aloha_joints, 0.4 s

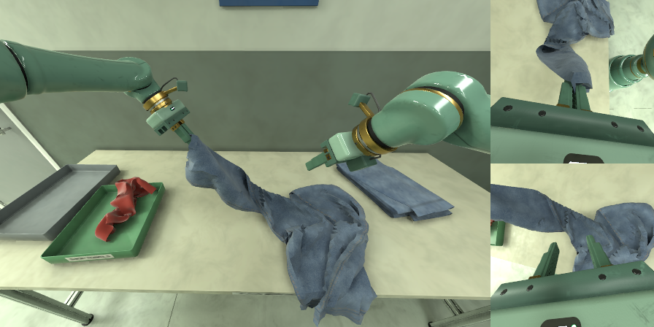R joints 108 60 -84 126 -123 86 26, 477 -187 1145, 51 27 -82, 35 -93 -9, 49. L joints 129 24 -140 63 -165 -88 116, 574 152 1146, -11 -56 -82, -98 19 0, 3. Torso joints 342. Base. Head 0 37. Camera 152 0 1392, 80 0 -60, 0 -100 0
[2.255, 0.412, -2.436, 1.094, -2.879, -1.539, 2.029, 0.03, 1.891, 1.042, -1.464, 2.207, -2.151, 1.501, 0.451, 0.45, 0.342, 0.000, 0.000, 0.000, 0.001, 0.649]

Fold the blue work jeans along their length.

[2.256, 0.413, -2.436, 1.093, -2.878, -1.541, 2.029, 0.02, 1.891, 1.042, -1.464, 2.207, -2.151, 1.501, 0.451, 0.45, 0.342, 0.000, 0.000, 0.000, 0.000, 0.651]
